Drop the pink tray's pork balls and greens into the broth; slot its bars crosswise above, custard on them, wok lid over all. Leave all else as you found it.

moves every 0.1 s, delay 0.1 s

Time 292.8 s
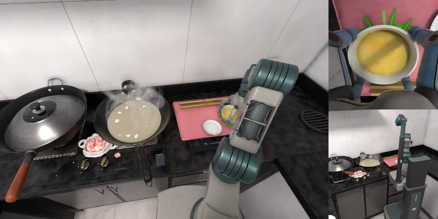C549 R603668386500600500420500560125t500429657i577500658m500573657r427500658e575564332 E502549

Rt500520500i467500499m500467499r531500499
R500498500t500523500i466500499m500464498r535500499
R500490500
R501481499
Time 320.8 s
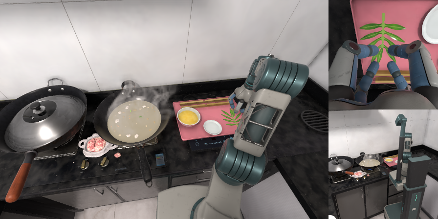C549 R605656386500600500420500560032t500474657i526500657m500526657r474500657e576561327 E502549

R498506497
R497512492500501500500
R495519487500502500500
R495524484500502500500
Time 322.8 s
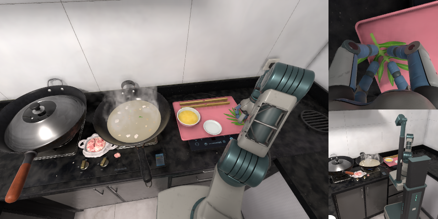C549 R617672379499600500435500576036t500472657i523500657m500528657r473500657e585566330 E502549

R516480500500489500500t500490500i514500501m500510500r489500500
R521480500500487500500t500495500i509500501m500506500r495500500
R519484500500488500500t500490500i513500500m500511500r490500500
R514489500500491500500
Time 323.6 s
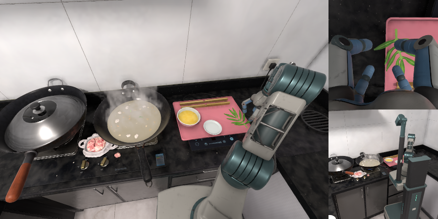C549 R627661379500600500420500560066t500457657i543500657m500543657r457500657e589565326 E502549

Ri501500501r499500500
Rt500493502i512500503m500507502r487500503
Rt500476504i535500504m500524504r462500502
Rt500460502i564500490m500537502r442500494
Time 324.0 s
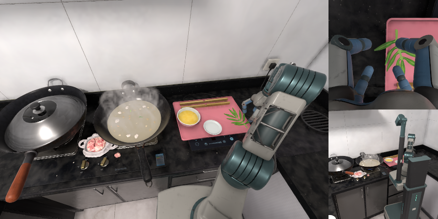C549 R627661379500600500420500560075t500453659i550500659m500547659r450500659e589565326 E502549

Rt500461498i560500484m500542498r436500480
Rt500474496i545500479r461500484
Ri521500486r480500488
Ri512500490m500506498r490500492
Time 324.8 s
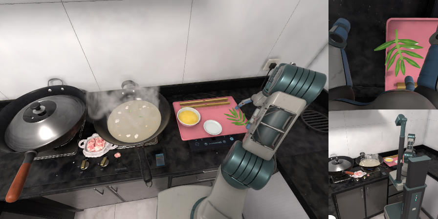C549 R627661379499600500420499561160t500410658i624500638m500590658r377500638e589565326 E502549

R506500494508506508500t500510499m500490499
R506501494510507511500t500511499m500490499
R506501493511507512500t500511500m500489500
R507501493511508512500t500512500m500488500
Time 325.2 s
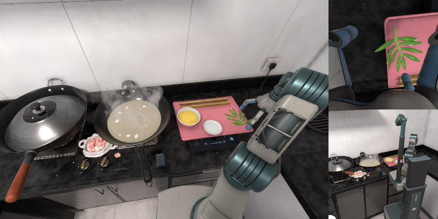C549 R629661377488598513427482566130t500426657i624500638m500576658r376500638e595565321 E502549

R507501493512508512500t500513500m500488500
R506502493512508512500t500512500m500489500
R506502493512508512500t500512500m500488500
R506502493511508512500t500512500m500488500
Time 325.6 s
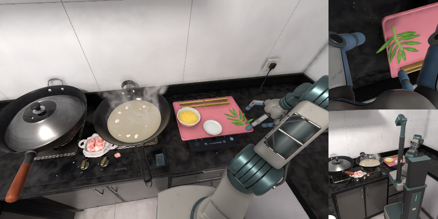C549 R631662375475592531440460570101t500442657i624500638m500562658r376500638e604566313 E502549

R506502493511507511500t500512500m500488500
R505503494511507510500t500512500m500488500
R502507498508505508500t500512500m500488500
R498511502505503505500t500512500m500488500
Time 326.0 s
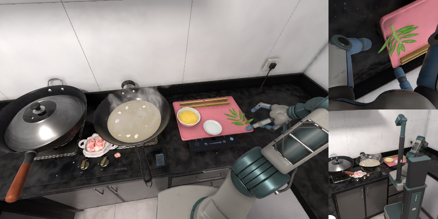C549 R633663373466581547455442568071t500457658i624500638m500548658r376500638e613569307 E502549

R495513506t500512500m500487500
R494515507t500511500m500487500
R494516508500500500500t500505500m500487500
R495515508t500504500m500494500
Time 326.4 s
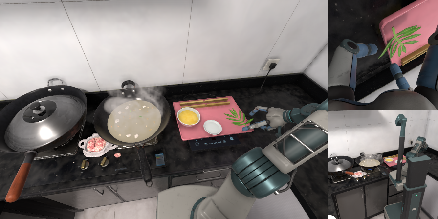C549 R631669376465579550458438567041t500472658i624500638m500532658r376500638e617573308 E502549

R496512506t500501499m500498499
R497509504t500507498i499500501m500493497r502500502
R498505502t500501500i499500500m500499500r500500501
Rt500504499i499500501m500492498r502500502
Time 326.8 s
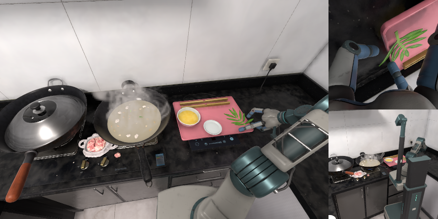C549 R630674378464579550458438567029t500477656i624500638m500525656r377500639e617576311 E502549

Rt500508496i495500505m500486494r505500504
Rt500503501i501500499m500497501r499500499
Rm500501502
Rt500499503m500503504
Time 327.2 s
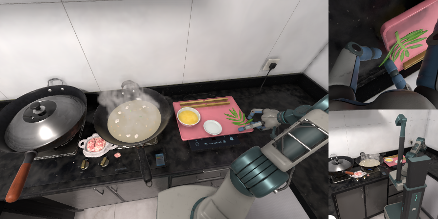C549 R630674378465579550458439567018t500481656i622500640m500518655r378500640e617576311 E502549

Rt500504501m500499502
Rt500505500m500497501
Rt500506500m500495500
Rt500506500m500494500
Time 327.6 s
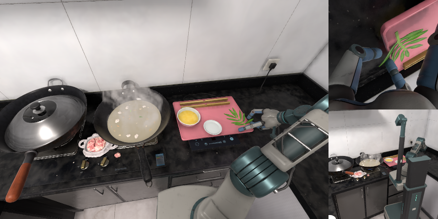C549 R630674378465579550458439567014t500484658i624500638m500518658r376500638e617576311 E502549

Rt500506500m500494500
Rt500506500m500494500
Rt500506500m500494500
R500499500t500506500m500494500
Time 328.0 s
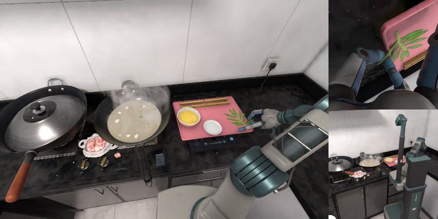C549 R630674378465579550458439567000t500492658i624500638m500511658r376500638e617576311 E502549

R499496500t500506499m500494499
R498491500m500492499
R496485499499500500500t500507496m500490495
R494480499497500499500t500515491i497500503m500478487r504500504
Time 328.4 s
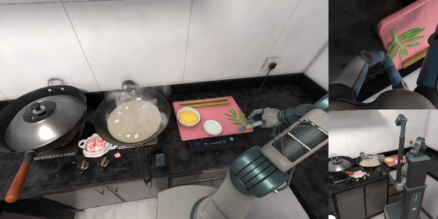C549 R629671378465579550458439567000t500494659i624500638m500510660r376500638e616575310 E502549

R492474499493500496500t500522486i494500505m500468478r507500506
R492469500489500493500t500524485i493500506m500466475
R491466500487500492500i493500505r507500505
R492466500487500492500i493500505r507500505
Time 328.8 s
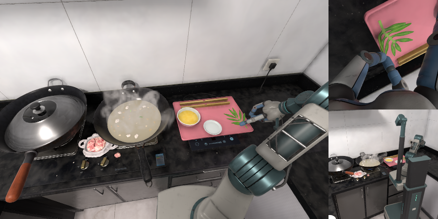C549 R626660377471587541454450574000t500496658i618500643m500509659r382500644e607566310 E502549

R494471500489500493500i493500505r507500505
R495479500492499495500i493500505r507500505
R497489500495499497500i493500505r507500505
R500497500498500499500t500498499i496500502m500497498r503500502
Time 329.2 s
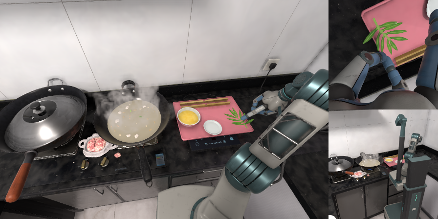C549 R624649377479594528450465579000t500496658i610500649m500509659r391500650e596560311 E502549

Ri506500496r494500496
R500500500i511500492r489500492
Rt500509495i510500493m500485491r490500492
Rt500514492i502500499m500477486r498500498
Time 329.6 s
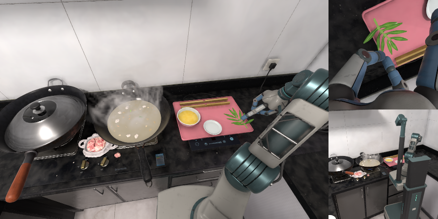C549 R624649377479594527450466580000t500493658i615500646m500509659r385500646e595560311 E502549

Rt500515491i495500504m500476485r505500504
Ri494500504r506500504
Ri497500502m500477486r507500505
Ri497500502m500477485r505500503
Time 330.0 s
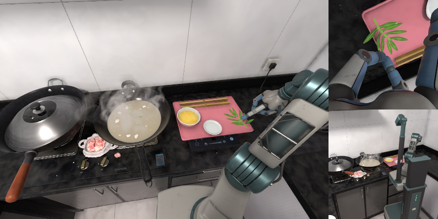C549 R624649377479594527450466580000t500494657i612500648m500508658r388500648e595560311 E502549

Rt500513492i495500503m500478486r505500503
Ri496500502
Ri497500502
Ri498500501
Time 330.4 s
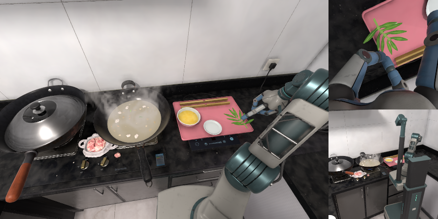C549 R624649377479594527450466580000t500494657i608500650m500508658r394500651e595560311 E502549

Ri498500501
Ri498500501
hold
hold
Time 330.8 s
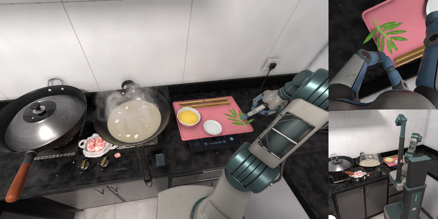C549 R624649377479594527450466580000t500494657i606500652m500508658r394500651e595560311 E502549

hold
Rr501500501
hold
hold
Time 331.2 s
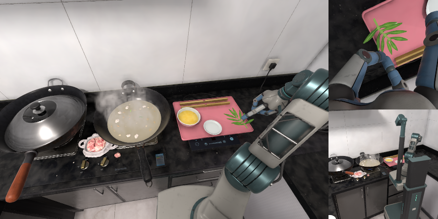C549 R624649377479594527450466580000t500494657i605500652m500508658r394500652e595560311 E502549

hold
hold
hold
hold
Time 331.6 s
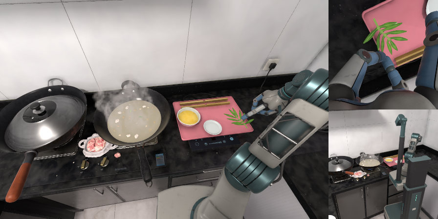C549 R624649377479594527450466580000t500494657i605500652m500508658r395500652e595560311 E502549

hold
hold
hold
hold
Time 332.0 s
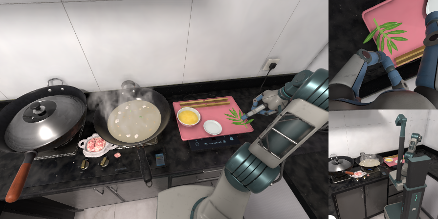C549 R624649377479594527450466580000t500494657i605500652m500508658r395500652e595560311 E502549

hold
hold
hold
hold
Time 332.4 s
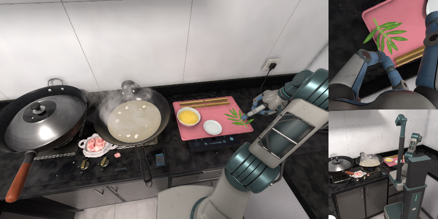C549 R624649377479594527450466580000t500494657i605500652m500508658r395500652e595560311 E502549

hold
hold
hold
hold
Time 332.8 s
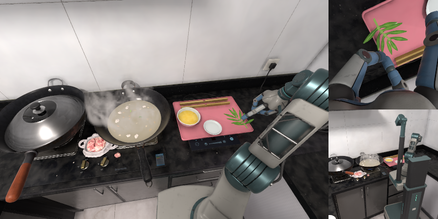C549 R624649377479594527450466580000t500494657i605500652m500508658r395500652e595560311 E502549

hold
hold
hold
hold
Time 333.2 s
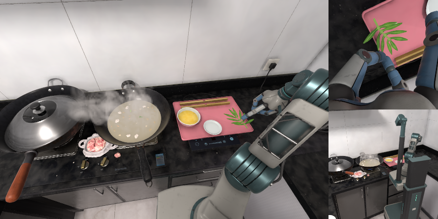C549 R624649377479594527450466580000t500494657i605500652m500508658r395500652e595560311 E502549

hold
hold
hold
hold
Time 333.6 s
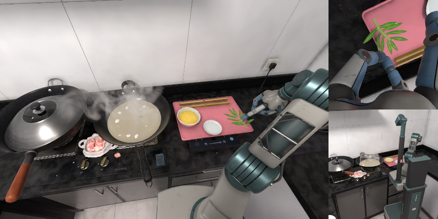C549 R624649377479594527450466580000t500494657i605500652m500508658r395500652e595560311 E502549

hold
hold
hold
hold
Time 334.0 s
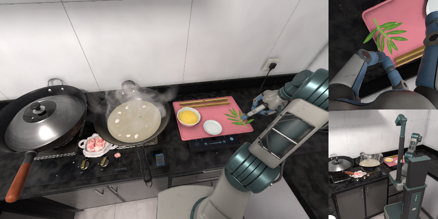C549 R624649377479594527450466580000t500494657i605500652m500508658r395500652e595560311 E502549

hold
hold
hold
hold
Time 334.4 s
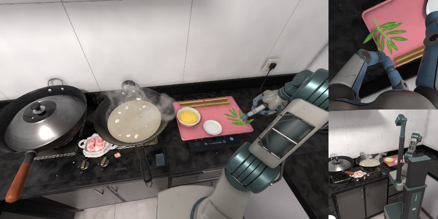C549 R624649377479594527450466580000t500494657i605500652m500508658r395500652e595560311 E502549

hold
hold
hold
hold
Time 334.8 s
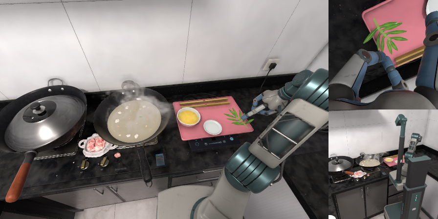C549 R624649377479594527450466580000t500494657i605500652m500508658r395500652e595560311 E502549

hold
hold
hold
hold
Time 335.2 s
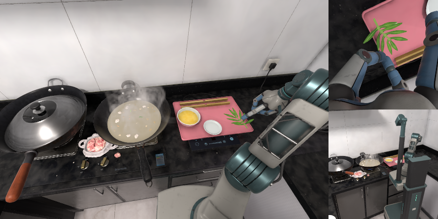C549 R624649377479594527450466580000t500494657i605500652m500508658r395500652e595560311 E502549

hold
hold
hold
hold
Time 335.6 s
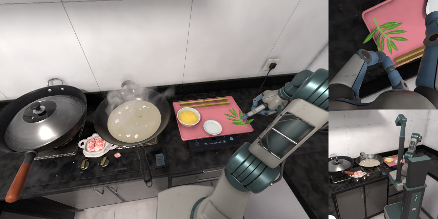C549 R624649377479594527450466580000t500494657i605500652m500508658r395500652e595560311 E502549

hold
hold
hold
hold
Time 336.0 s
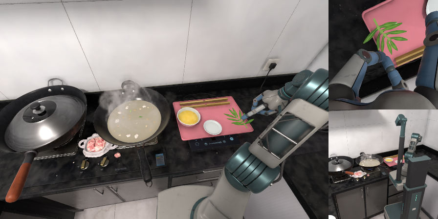C549 R624649377479594527450466580000t500494657i605500652m500508658r395500652e595560311 E502549

hold
R504505498503501502500
R508511495506502504500t500505495i505500497m500487490r495500497
R513516490510502506500t500491499i512500492m500504497r487500491
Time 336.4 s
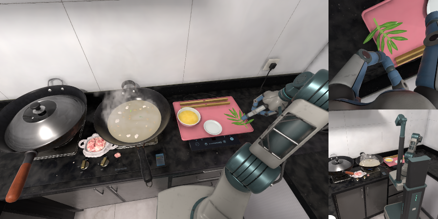C549 R625650376478593530452463579000t500494657i605500652m500507658r395500652e596560311 E502549

R515519488512503507500t500483500i514500490m500517499r483500487
R516521488513504508500t500483502i513500490m500518501r487500490
R515521490513503507500t500489501i509500493r492500493
R508519496510502505500
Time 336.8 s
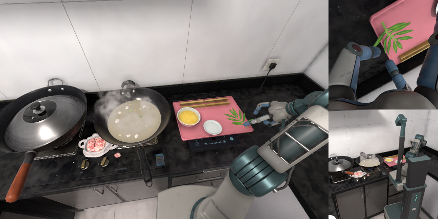C549 R631658372470583546460445573025t500477657i620500641m500522657r378500640e606564306 E502549

R502517501505502503500
R497516505502501501500
R496516507
R495515508
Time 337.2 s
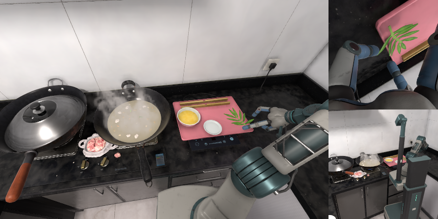C549 R631665373468579553463438570031t500475657i624500638m500525658r376500638e614569305 E502549

R495515509
R496512507
R497508504
R498504502
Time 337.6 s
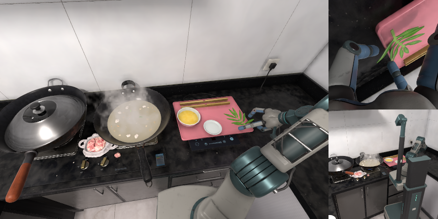C549 R630671376468579553463438570031t500475657i624500638m500526658r376500638e615572309 E502549

hold
hold
Rt500504500m500495500
hold
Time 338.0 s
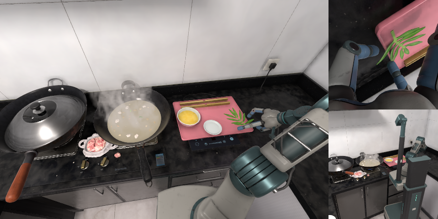C549 R629672377468579553463438570031t500475657i624500638m500525658r376500638e615573309 E502549

Rt500504500m500495500
Rt500504500m500495500
Rt500504500m500495500
Rt500505500m500495500
